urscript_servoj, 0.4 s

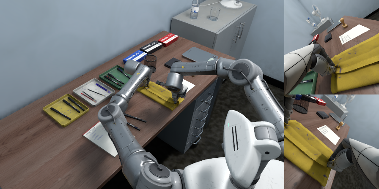R joints 115 16 -123 62 -81 65 -76, 718 24 27, 0 0 -100, 79 -61 0, 0, tips 17 39 134, 18 56 136, 7 48 68, -11 47 60. L joints 70 37 -50 62 72 -54 -2, 873 179 29, 10 -7 -99, -81 57 -12, 0, tips 17 -40 135, 18 -57 136, 7 -49 67, -11 -47 60. Torso joints 516. Camera -266 318 935, 75 -8 -65, -8 -100 3
servoj([2.0051, 0.2733, -2.1404, 1.0819, -1.4077, 1.1430, -1.3338]) # right
rq_move(255) # right
set_thumb([0.017, 0.039, 0.134]) # right
set_index([0.018, 0.056, 0.136]) # right
set_middle([0.007, 0.048, 0.068]) # right
set_ring([-0.011, 0.047, 0.060]) # right
servoj([1.2164, 0.6461, -0.8737, 1.0868, 1.2614, -0.9450, -0.0293]) # left
rq_move(255) # left
set_thumb([0.017, -0.040, 0.135]) # left
set_index([0.018, -0.057, 0.136]) # left
set_middle([0.007, -0.049, 0.067]) # left
set_ring([-0.011, -0.047, 0.060]) # left
set_torso([0.516])

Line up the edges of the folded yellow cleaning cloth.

servoj([2.0063, 0.2745, -2.1400, 1.0822, -1.4073, 1.1435, -1.3349]) # right
set_thumb([0.015, 0.031, 0.133]) # right
set_index([0.016, 0.072, 0.136]) # right
set_middle([0.007, 0.047, 0.079]) # right
set_ring([-0.011, 0.045, 0.069]) # right
servoj([1.2210, 0.6405, -0.8740, 1.0760, 1.2624, -0.9440, -0.0326]) # left
rq_move(254) # left
set_thumb([0.015, -0.032, 0.134]) # left
set_index([0.016, -0.070, 0.136]) # left
set_middle([0.007, -0.049, 0.077]) # left
set_ring([-0.011, -0.045, 0.068]) # left
